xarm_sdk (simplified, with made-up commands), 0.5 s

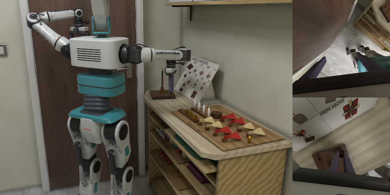R 520 -270 913, 0 -1 -100, -99 -13 0, 17. L 263 326 1198, 0 0 -100, 0 -100 0, 128. Base. Camera -1441 -1078 1492, 85 44 -29, 46 -89 -1
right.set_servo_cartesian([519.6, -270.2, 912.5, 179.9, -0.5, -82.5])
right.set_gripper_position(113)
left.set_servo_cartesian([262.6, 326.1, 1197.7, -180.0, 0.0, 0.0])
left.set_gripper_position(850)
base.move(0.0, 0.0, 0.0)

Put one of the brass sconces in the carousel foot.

right.set_servo_cartesian([519.7, -269.3, 906.9, 180.0, -0.4, -82.6])
right.set_gripper_position(0)
left.set_servo_cartesian([262.5, 326.2, 1197.6, -180.0, 0.0, 0.0])
